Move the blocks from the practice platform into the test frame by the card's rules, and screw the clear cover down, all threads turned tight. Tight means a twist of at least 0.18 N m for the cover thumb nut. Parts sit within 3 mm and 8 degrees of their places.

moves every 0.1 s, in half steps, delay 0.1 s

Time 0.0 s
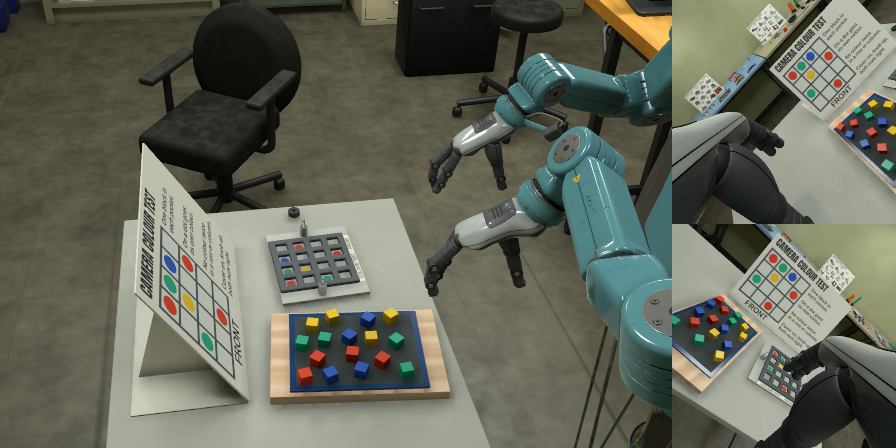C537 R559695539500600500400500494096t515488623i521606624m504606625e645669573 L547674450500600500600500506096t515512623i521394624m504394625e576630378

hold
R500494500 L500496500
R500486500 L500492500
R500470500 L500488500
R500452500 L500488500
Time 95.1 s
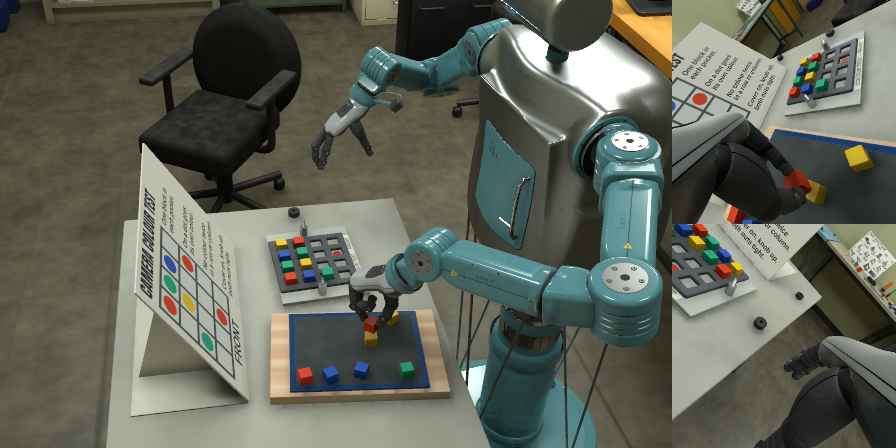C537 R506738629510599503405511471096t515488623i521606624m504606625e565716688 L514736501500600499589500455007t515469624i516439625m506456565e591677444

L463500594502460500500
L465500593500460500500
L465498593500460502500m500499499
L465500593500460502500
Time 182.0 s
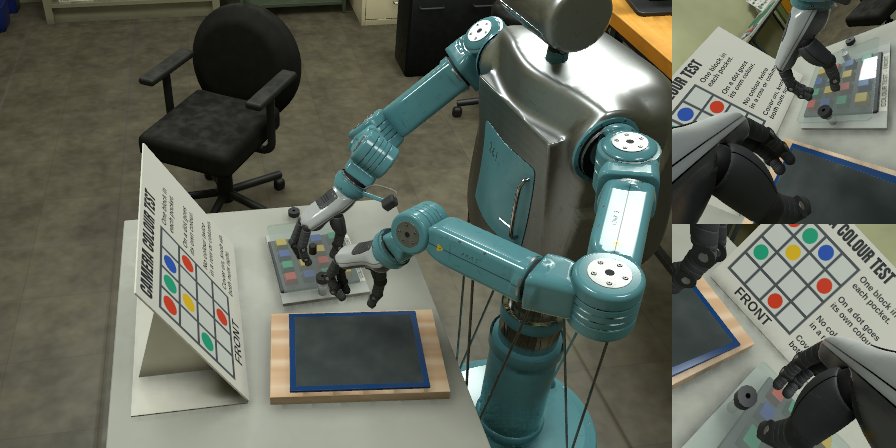C537 R493736543499600498407498464037t515521625i523572626m507573626e520715623 L510727500500600500589500454037t515479625i524427625m506428626e589676445

R487500555500462500500
R485500555500462500500
R486500557500462498500e506498572
R486500557502464498500
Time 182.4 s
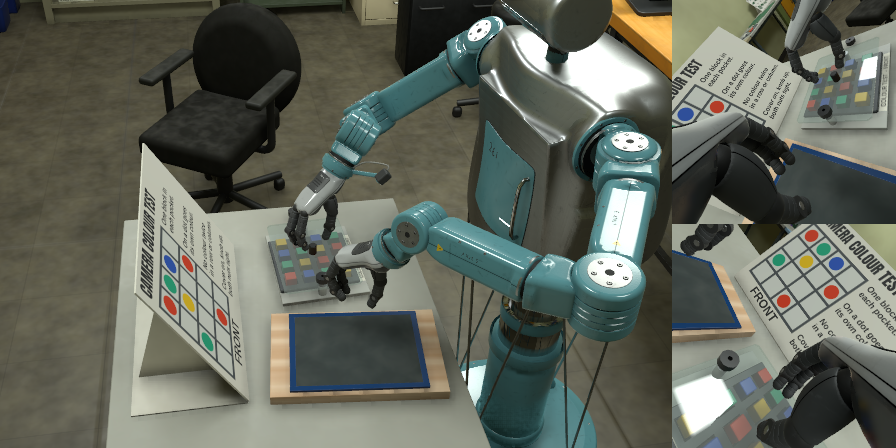C537 R490736554499600498420498440037t515521625i523572626m507573626e520715640 L510727500500600500589500454037t515479625i524427625m506428626e589676445

R485502555502464500500
R485500555500464500500
R485500555500462500500
R486500557500462500500
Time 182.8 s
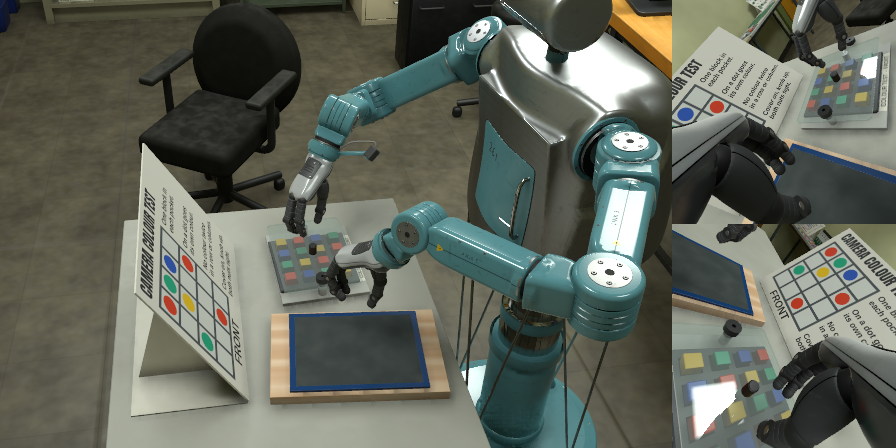C537 R487736566500600499440499420037t515521625i523572626m507573626e522711654 L510727500500600500589500454037t515479625i524427625m506428626e589676445

R486500557502464500500
R485500555502464500500
R485500555500462500500
R485500555500462498500
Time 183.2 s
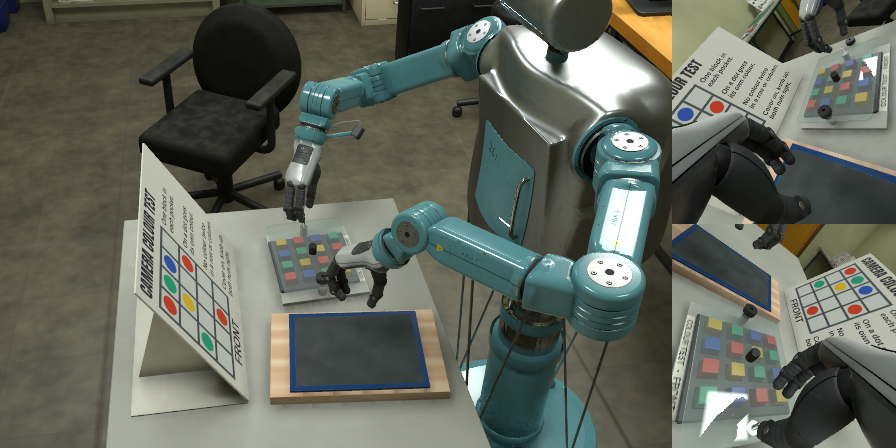C537 R484736578500600499463499407037t515521625i523572626m507573626e523707664 L510727500500600500589500454037t515479625i524427625m506428626e589676445

R485500555502464500500
R485500555502464500500
R486502557500462500500
R484506562500464500500
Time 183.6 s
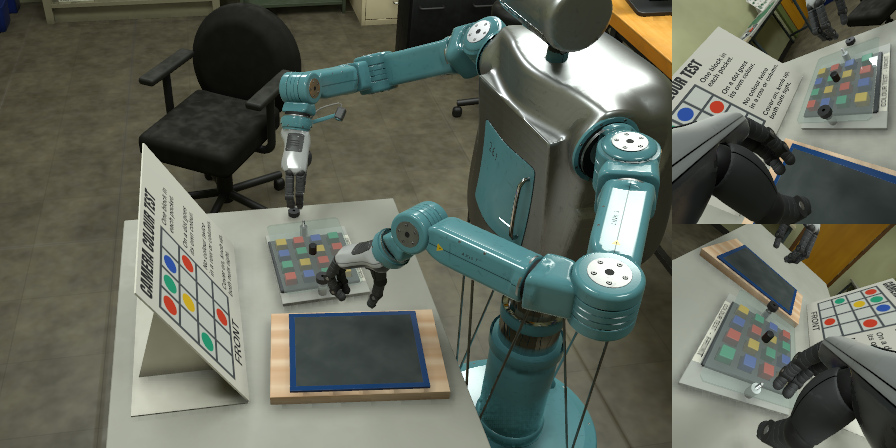C537 R481736590500600500490500401037t515521625i523572626m507573626e524703669 L510727500500600500589500454037t515479625i524427625m506428626e589676445

R488516557502472500500
R489530544502484500500
R492536526
R496530511500498500500
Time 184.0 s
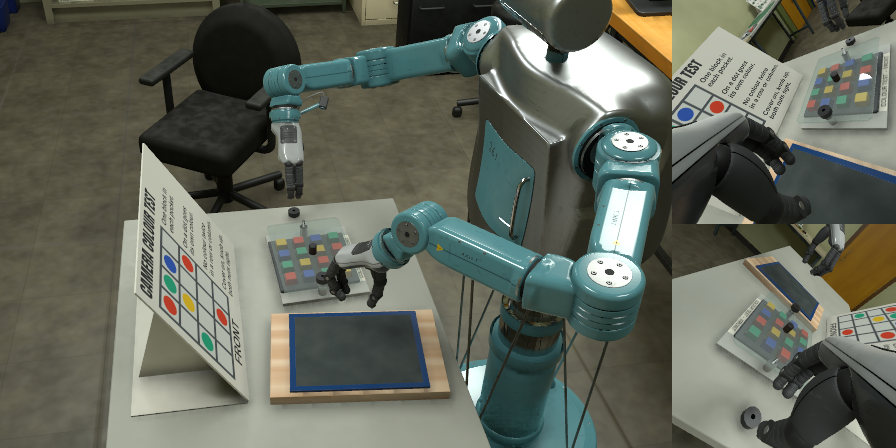C537 R478740601500600500507500400037t515521625i523572626m507573626e526703671 L510727500500600500589500454037t515479625i524427625m506428626e589676445

R500520502
hold
hold
hold
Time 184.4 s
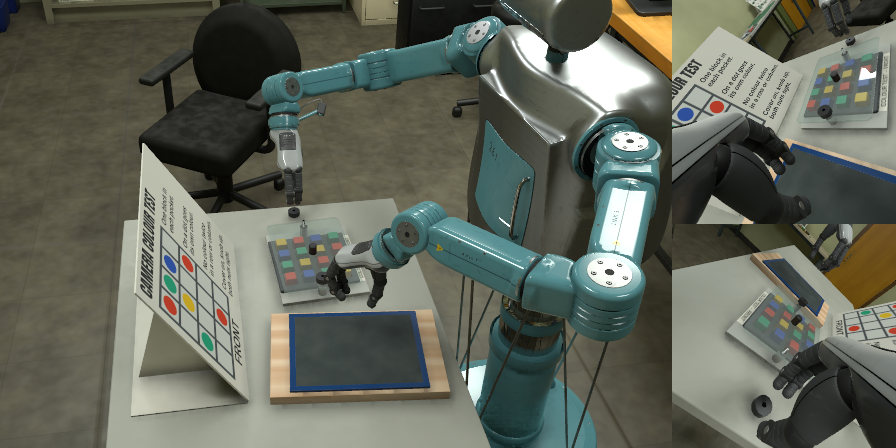C537 R478744602500600500508500400037t515521625i523572626m507573626e526704671 L510727500500600500589500454037t515479625i524427625m506428626e589676445

R502512489
R503526481
R503536483
R502536489
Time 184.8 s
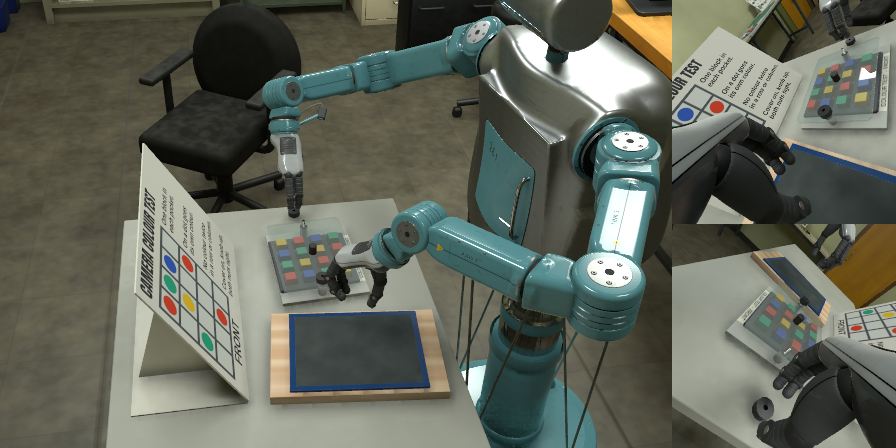C537 R478747599500600500508500400037t515521625i523572626m507573626e526706669 L510727500500600500589500454037t515479625i524427625m506428626e589676445

R501532496
R500524500500500502500
R500514500
hold
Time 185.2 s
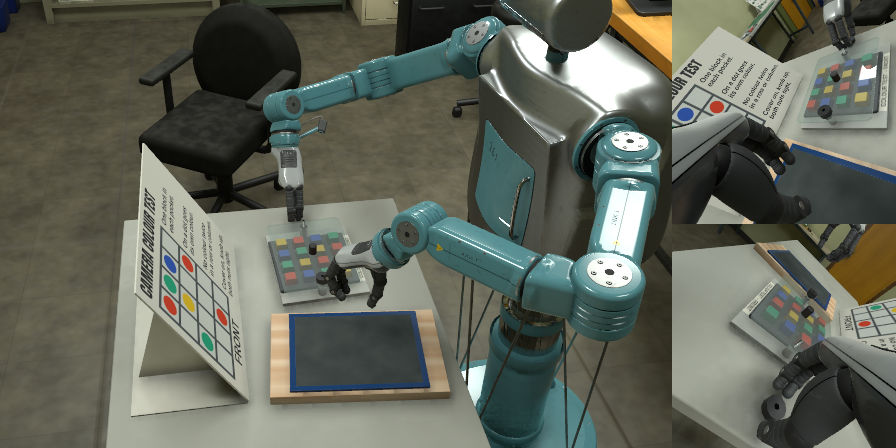C537 R479753598500600500508500400037t515521625i523572626m507573626e527708668 L510727500500600500589500454037t515479625i524427625m506428626e589676445

hold
hold
Rt500506500i500495500m500494500 Lt500499500i500501501m500501500
hold
Rt500506500i500495500m500494500 Li500501500
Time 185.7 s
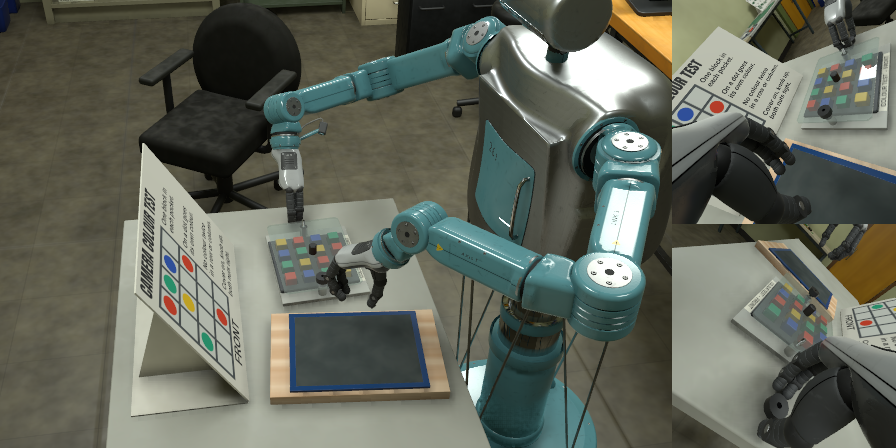C537 R479753598500600500508500400028t515525625i523569626m507568626e527708668 L510727500500600500589500454035t515479625i524428626m506428626e589676445

Rt500506500i500494500m500494500
Rt500505500i500495500m500494500
Rt500505500i500494500m500494500
Rt500504499i500498500m499498499
